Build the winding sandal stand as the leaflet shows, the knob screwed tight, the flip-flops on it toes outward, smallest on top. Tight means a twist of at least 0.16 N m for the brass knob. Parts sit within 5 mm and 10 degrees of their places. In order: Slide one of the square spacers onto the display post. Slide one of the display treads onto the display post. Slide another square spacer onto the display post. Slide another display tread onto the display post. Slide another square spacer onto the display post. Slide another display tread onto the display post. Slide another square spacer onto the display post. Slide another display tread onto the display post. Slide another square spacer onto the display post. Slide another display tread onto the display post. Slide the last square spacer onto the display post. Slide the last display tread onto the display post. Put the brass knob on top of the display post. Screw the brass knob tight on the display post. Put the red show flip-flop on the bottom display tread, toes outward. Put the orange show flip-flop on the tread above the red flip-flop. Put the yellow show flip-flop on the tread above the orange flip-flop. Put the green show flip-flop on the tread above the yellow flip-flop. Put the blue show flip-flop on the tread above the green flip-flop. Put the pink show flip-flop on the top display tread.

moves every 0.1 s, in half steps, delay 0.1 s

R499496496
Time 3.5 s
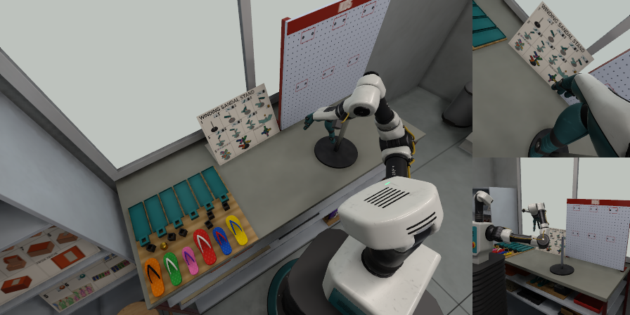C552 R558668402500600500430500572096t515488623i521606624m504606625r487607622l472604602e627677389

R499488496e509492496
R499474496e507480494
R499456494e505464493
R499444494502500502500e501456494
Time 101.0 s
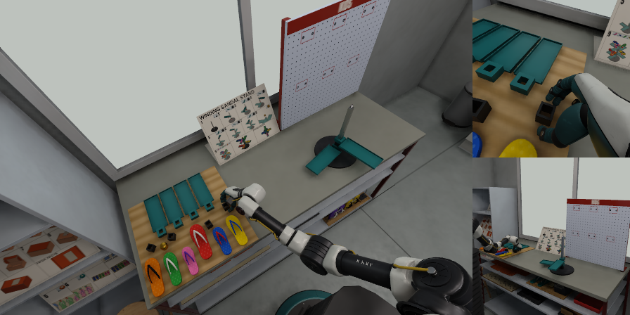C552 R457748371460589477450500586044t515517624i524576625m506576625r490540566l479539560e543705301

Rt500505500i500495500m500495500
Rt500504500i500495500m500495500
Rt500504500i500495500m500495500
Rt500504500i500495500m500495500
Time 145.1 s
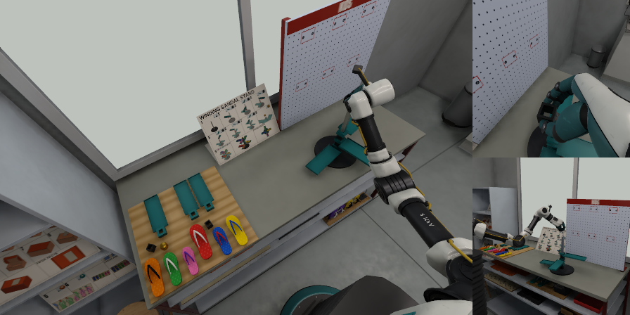C552 R599663443463582544576499565023t515528625i524566626m507566625r490543556l478542551e610678345

R508524500
hold
hold
hold
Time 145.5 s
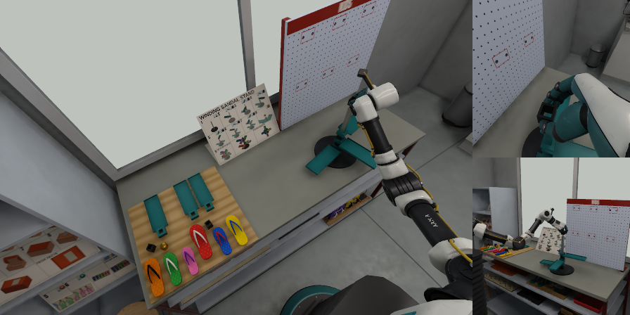C552 R603668444464582545577499564023t515528625i524566626m507566625r490543556l478542551e615680344

hold
Rt503518495
R502496498
R501496496
R501496496
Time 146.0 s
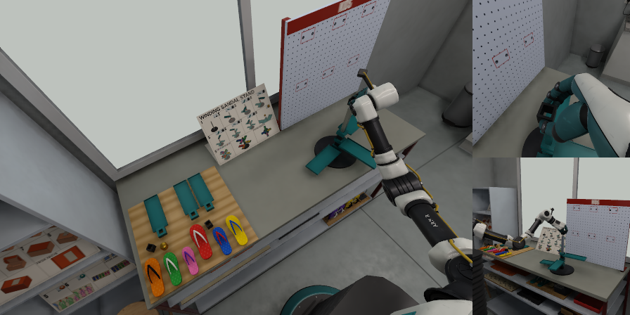C552 R604668444464582545577499564023t516528625i524566626m507566625r490543556l478542551e615680344

hold
hold
R501500494
R501506494500502500500
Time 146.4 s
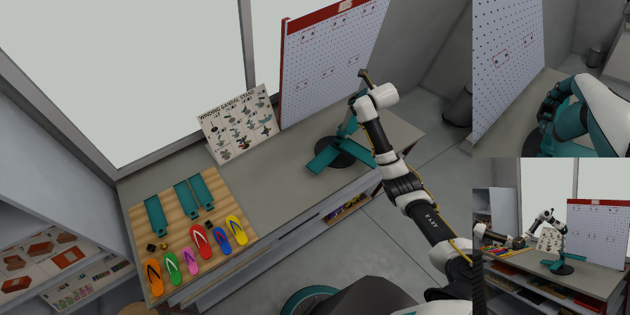C552 R604668444464582545577499564023t516528625i524566626m507566625r490543556l478542551e615680343

R501510494
R501512494
R501514496
R501520496
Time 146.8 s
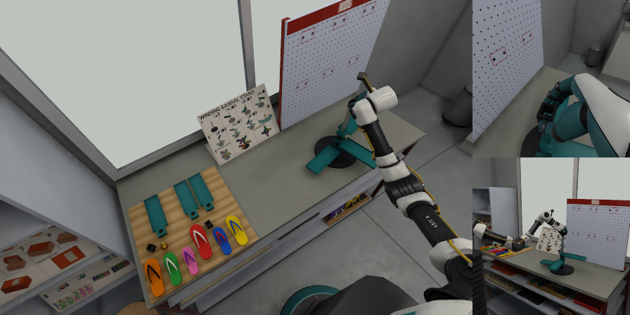C552 R604671443464582545577499564023t516528625i524566626m507566625r490543556l478542551e617682342

R499538496
R499558496
R499578496
R500592498500500502500
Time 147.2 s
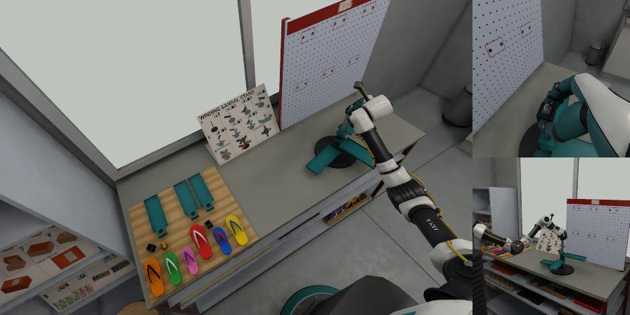C552 R604682443464582545577499564023t517528625i525566626m507566625r490543556l478542551e620686340

R500598498
R499590496
R501572496
R501552496
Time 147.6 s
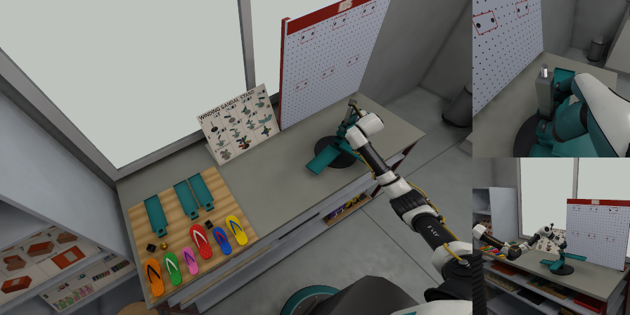C552 R604702443463581545577499564023t517528625i525566626m507566625r490543556l478542551e623694334

R501530496
R502520498
R502510498
hold
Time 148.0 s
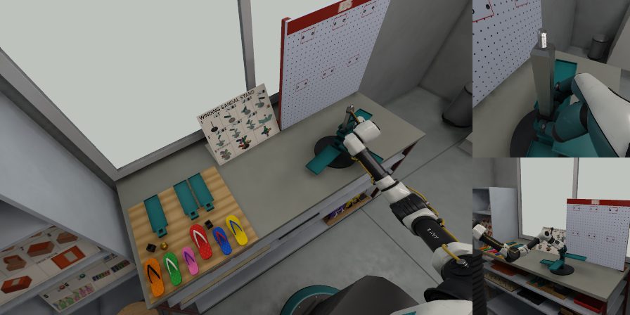C552 R604709444463581545577499564023t517528625i525566626m507566625r490543556l478542551e624697331

hold
Rt500509498i499495499m499496499
Rt499500500i500501500m500500501
Rt500498500i500502500m500502500
Rt500496500i500504500m500504500
Rt500491500i500510500m500511499r500499502l500499501
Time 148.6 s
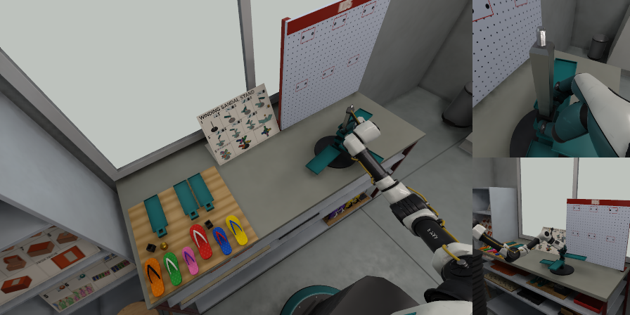C552 R604709443463581545577499564026t517526625i525567626m507567626r490543556l478542551e624697331

Rt499485499i499514500m500514500r500497503l501498505
Rt499489500r500498506l500499504
Rm500505500r500499504l501498504
Rt499499500i500501500l500499504
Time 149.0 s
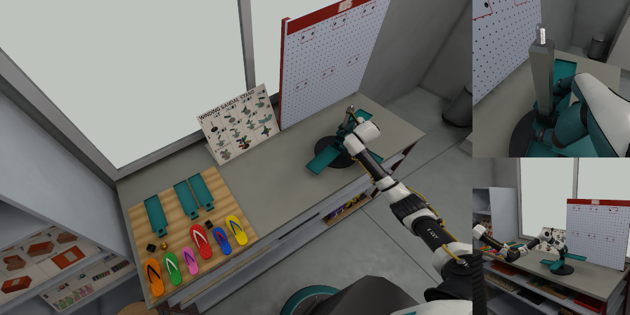C552 R604710444463581545577499564054t516512625i524581626m507581626r490540561l478540555e624697331

Rr500500502l501499504
R504484491498500498500r500500502
R512464481495500497500r500500502
R522456460492498494500r500500502
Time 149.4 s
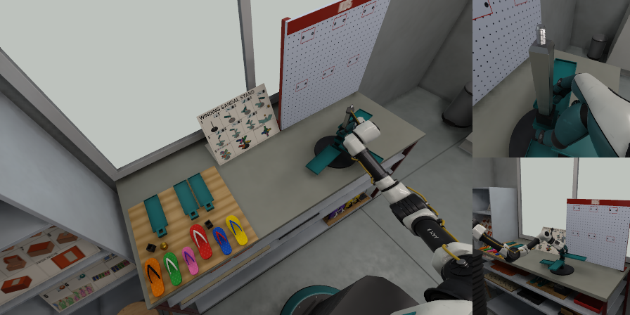C552 R604709443464582545577500564054t515512625i524581626m507581626r490540563l479539559e624697331

R530464434487496489500r500500502
R515494413487488487500
R481530404487476489500
R444560414488468490500
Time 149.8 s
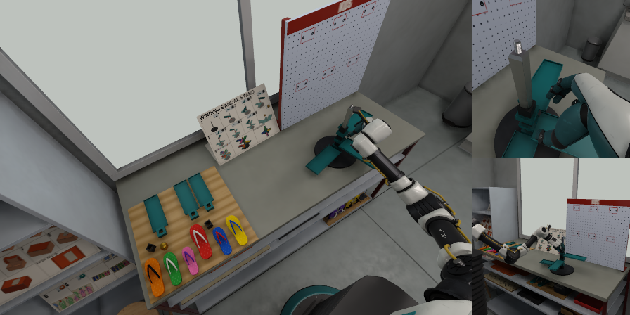C552 R609703431468587538575499566054t515512625i524581626m507581626r490540565l479539559e638694328

R418572436490466492500
R402574465492466492500
R392568493492468492500
R390562514492470492500
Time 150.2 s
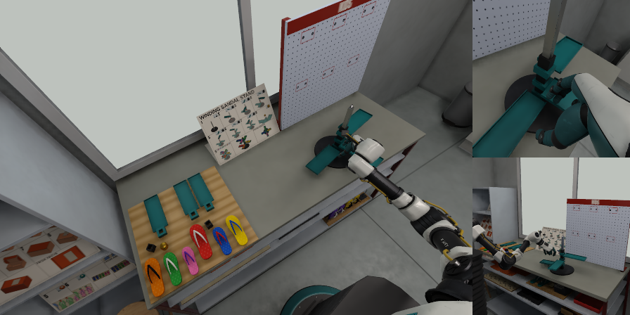C552 R591720417467592522554499584054t515512625i524581626m507581626r490540566l479539559e628708319

R395552526496474493500
R412540528499480494500
R436528525499486496500
R463514517499492496500
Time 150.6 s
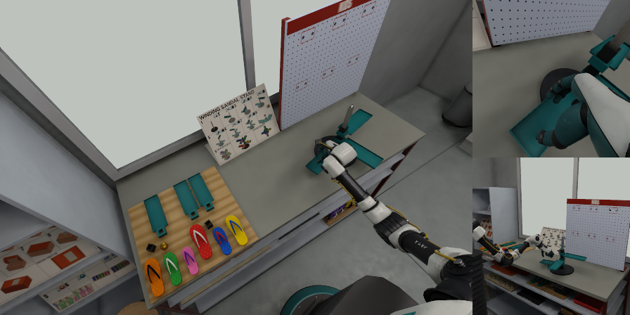C552 R570731422469594513539500592054t515512625i524581626m507581626r490540566l479539559e605710321

R487504507
hold
hold
hold
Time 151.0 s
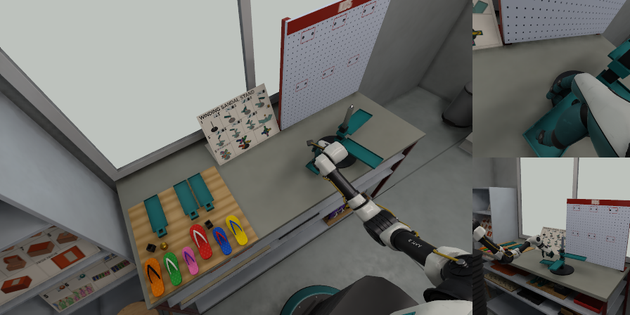C552 R567733423470595511536500593054t515512625i524581626m507581626r490540566l479539559e603709322

B501500502
B503502510
B505504520
B508506531
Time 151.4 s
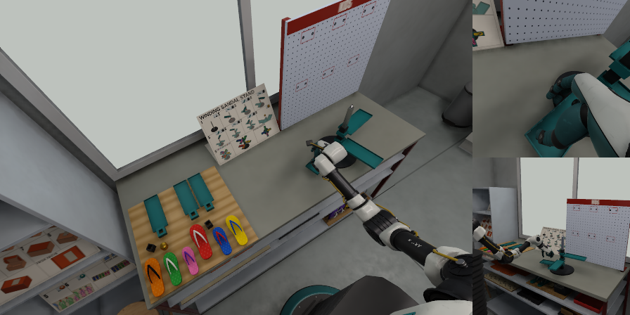C552 R563733424470595511535500594054t515512625i524581626m507581626r490540566l479539559e599709323

B511508540
B514510550
R498496498 B516512558
B517514564
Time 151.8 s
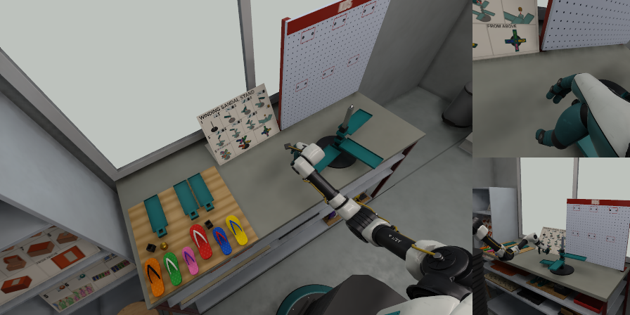C552 R537733422469595508524500597054t515512625i524581626m507581626r490540566l479539559e585709326

B519515570
B520515574
B520516578
B520517579
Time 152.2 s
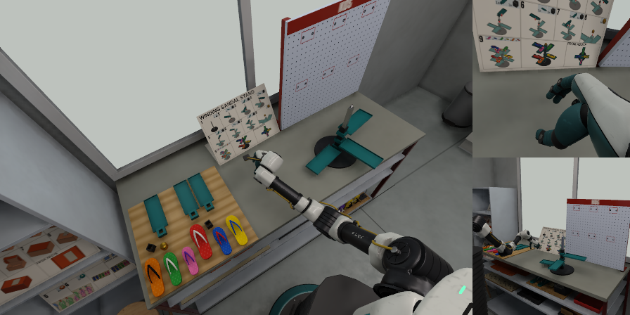C552 R488733412468595501503500600054t515512625i524581626m507581626r490540566l479539559e555709328

B521517579
B521516578
B519515573
B518514569
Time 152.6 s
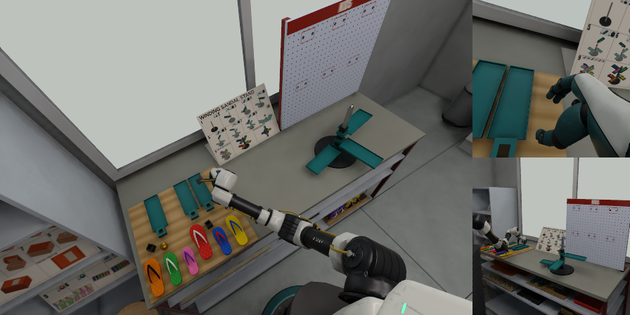C552 R431733384469595492477500597054t515512625i524581626m507581626r490540566l479539559e515709320

B517513563
B515512556
B512510547
B510508539
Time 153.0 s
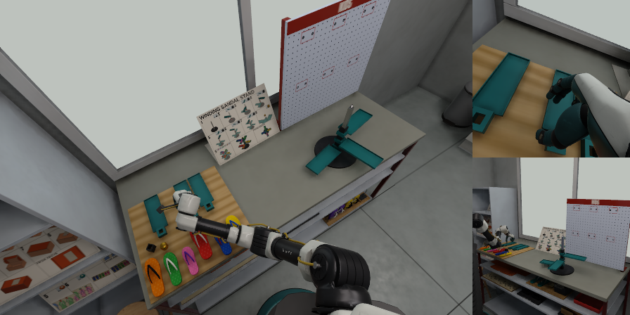C552 R398733357471595487459500591054t515512625i524581626m507581626r490540566l479539559e493709310

B508505528
B505503517
hold
hold
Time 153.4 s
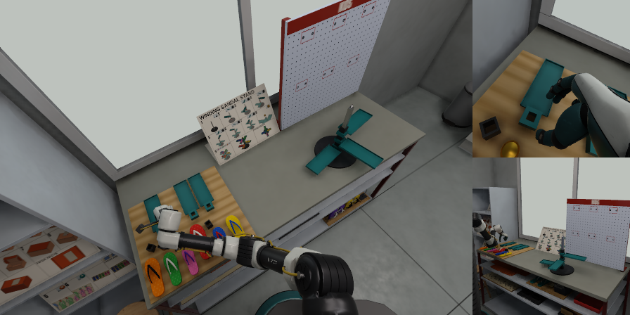C552 R385733344472595485452500588054t515512625i524581626m507581626r490540566l479539559e486709306

hold
hold
hold
hold
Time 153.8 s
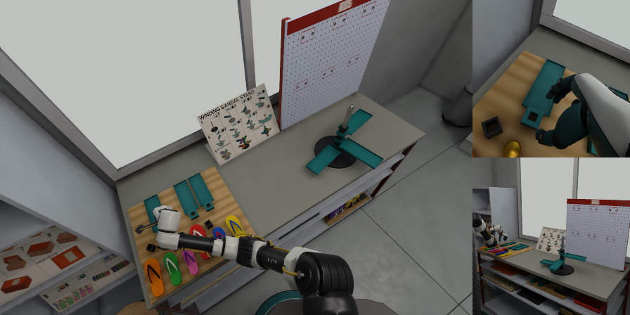C552 R386733344472595485452500588054t515512625i524581626m507581626r490540566l479539559e486709306

hold
hold
R500518498
R494540499
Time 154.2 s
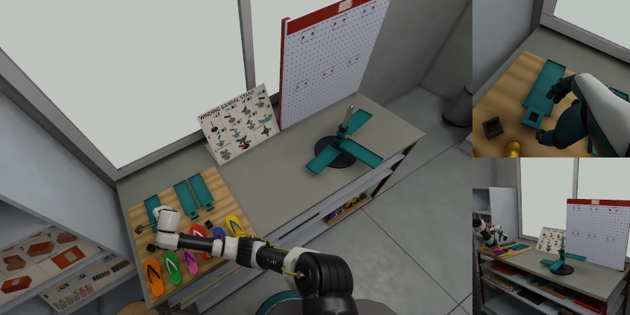C552 R386733344472595485452500588054t515512625i524581626m507581626r490540566l479539559e486709306

R491554496
R488552494500500502500
R492546494
R495534495
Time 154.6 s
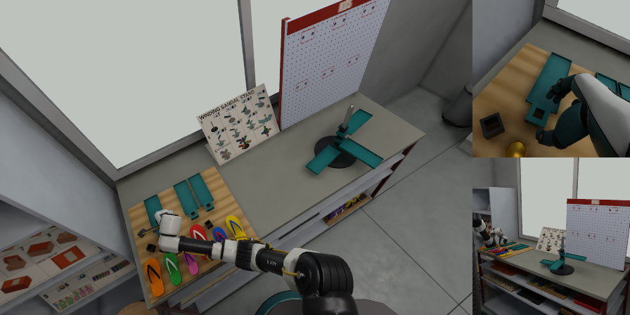C552 R384744344472595484452500588054t515512625i524581626m507581626r490540566l479539559e486710303

R497516497
hold
hold
Rt500505500i500495500m500495501
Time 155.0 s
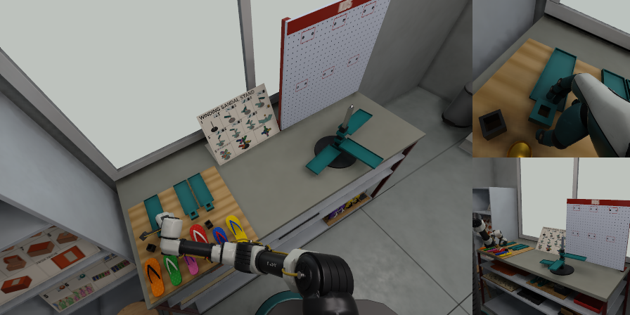C552 R383748343471595485452499588054t515512625i524581626m507581625r490540566l479539559e485710302

hold
Rt500505500i500494500m500495500
Rt500504500i500494500m500494500
Rt500504500i500494500
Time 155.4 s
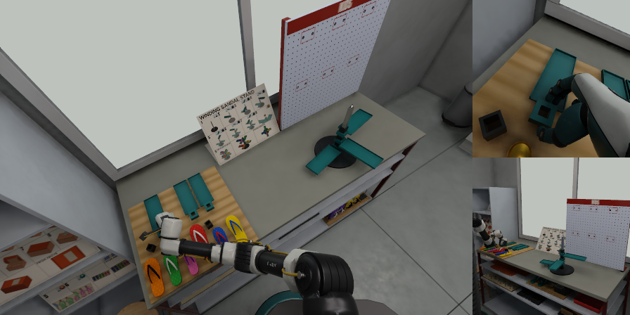C552 R382748343471594485452499588044t515517625i524575626m507577625r490540566l479539559e485710302

Rt500504500i500494500m499495500
Rt500504500i500499500m499495500
Rt500505500m499495500
R505502495t500507498i499493498m500497499
Rt501522494i498485496m499490496r500501498l500501498
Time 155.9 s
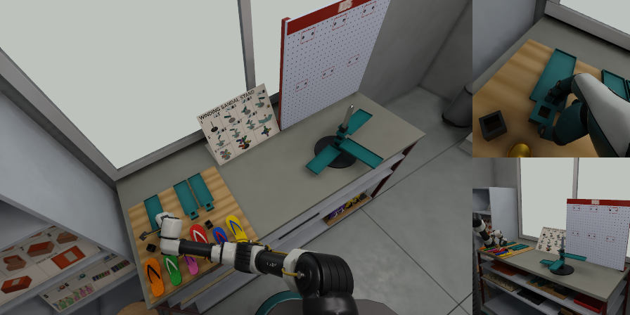C552 R382748344471594485452499588037t515521625i524573626m506573626r490540566l479539559e485710302

Rt503535487i497478493m499482493r500500497l501500497
Rt504539485i497477493m499481493r500500497l501500497
Ri498477493r500500497l501500497
R504496499r500500497
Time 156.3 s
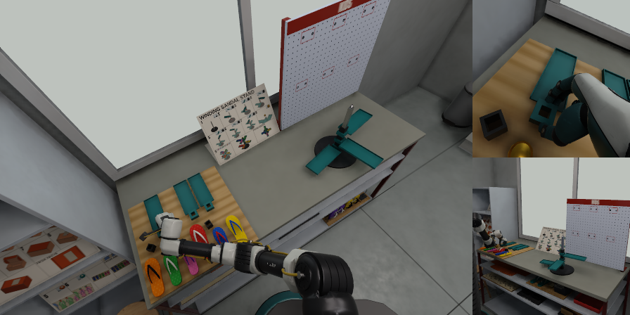C552 R382748343471594485452499588033t515523624i524571625m506571624r490540562l479539556e485710301

R504478499500500500500r500500497l500500498
R504454499r500501497l500500498
R504426501502500502500t504535487i497479494m499484494l500501498
R509410502505498503500t504538484i497477493m499482493r500501498l500501498
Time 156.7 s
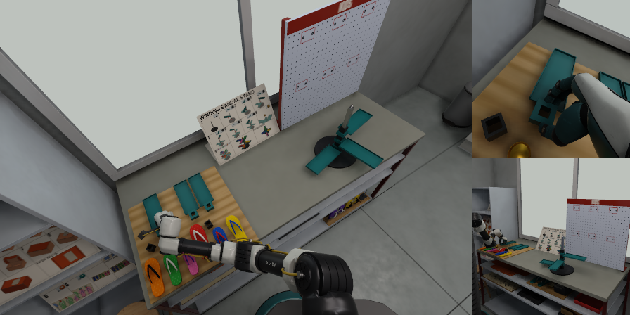C552 R383740344471594485453499588034t515523624i524571625m506571625r490541559l479539553e485709303

R522402507504492501500r500501498
R538396514502486500500t504538485l500501499
R549394520500482500500l500501499
R554394521500480500500r499501499
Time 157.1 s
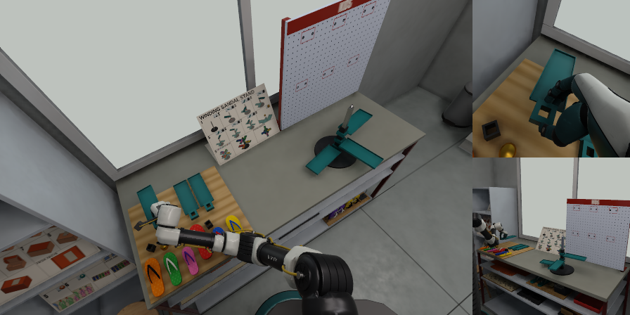C552 R389720346471595484445497584033t515523624i524571626m506571625r490542557l478541552e489707313

R551398517500480500500
R542410513500482500500
R533430511500486500500
R522448507500492500500
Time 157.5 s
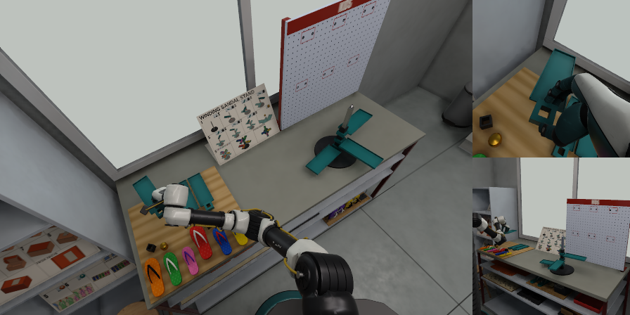C552 R398702350474595481435497576033t515523624i525571626m506571625r490542556l478541551e497699329

R513470503500496500500
hold
hold
hold
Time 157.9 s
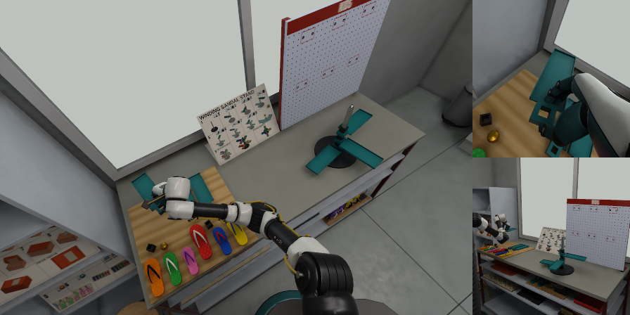C552 R400699351474595480434498575033t515523624i525571626m506571625r490542556l478541551e498696332

hold
B497498494
B492494485
B486490474
B481486463
